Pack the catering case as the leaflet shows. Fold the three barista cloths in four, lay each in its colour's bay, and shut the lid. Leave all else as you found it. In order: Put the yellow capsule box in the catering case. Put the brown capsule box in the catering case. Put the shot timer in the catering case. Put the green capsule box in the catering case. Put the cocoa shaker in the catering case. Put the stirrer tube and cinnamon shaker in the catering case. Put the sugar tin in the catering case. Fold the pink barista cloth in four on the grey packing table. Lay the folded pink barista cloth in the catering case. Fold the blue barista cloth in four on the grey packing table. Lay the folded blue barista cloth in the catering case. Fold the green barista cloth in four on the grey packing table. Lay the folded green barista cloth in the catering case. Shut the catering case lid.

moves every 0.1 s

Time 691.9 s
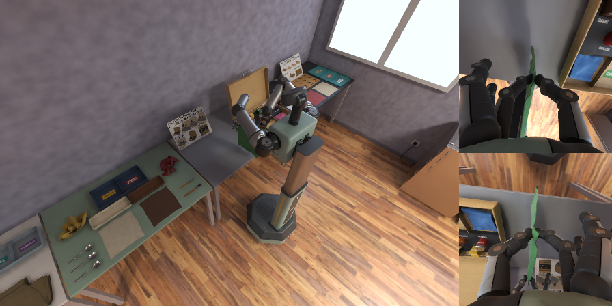C549 R564831580487599510441500419000t500489643i523577645m500504644r477577645e608727627 L525832624500600500567500574000t500507644i523423645m500494649r477422645e517736553

hold
hold
hold
hold
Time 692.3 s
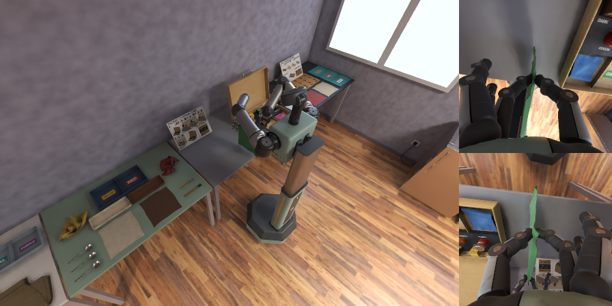C549 R564831580487599510441500419000t500489643i523577645m500504644r477577645e608727626 L525832624500600500567500574000t500507644i523423645m500494649r477422645e517736553

hold
hold
hold
hold
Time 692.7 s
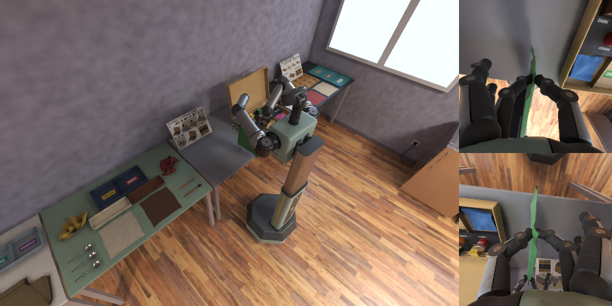C549 R564831580487599510441500419000t500489643i523577645m500504644r477577645e608727627 L525832624500600500567500574000t500507644i523423645m500494649r477422645e517736553

hold
hold
hold
hold
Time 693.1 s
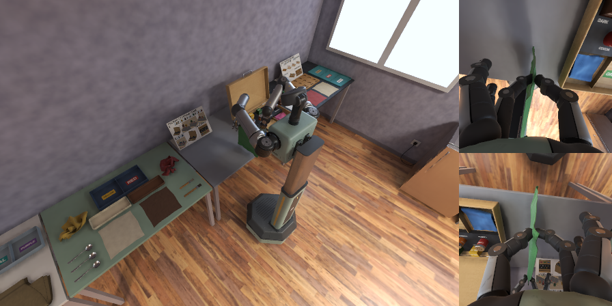C549 R564831580487599510441500419000t500489643i523577645m500504644r477577645e608727626 L524832624500600500567500574000t500507644i523423645m500494649r477422645e517736553

hold
hold
hold
hold
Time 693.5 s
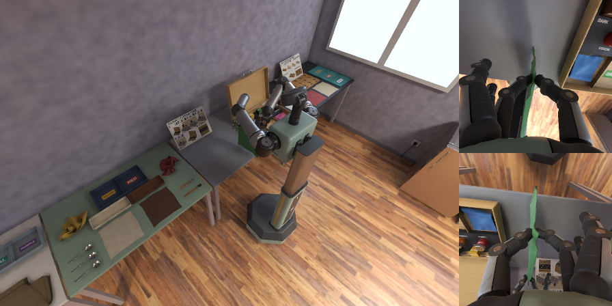C549 R564831580487599510441500419000t500489643i523577645m500504644r477577645e608727626 L524832624500600500567500574000t500507644i523423645m500494649r477422645e517736553

hold
hold
hold
R499502498 L499502498
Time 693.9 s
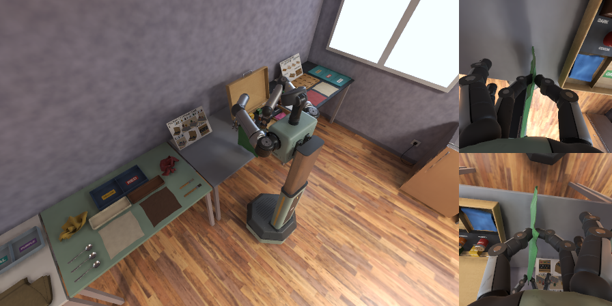C549 R564832580487599510441500419000t500489643i523577645m500504644r477577645e608727626 L524832624500600500567500574000t500507644i523423645m500494649r477422645e517736553

R498505497 L497505497
R496508495e493504498 L495508495
R494509493 L494509493
R493508491 L493508492
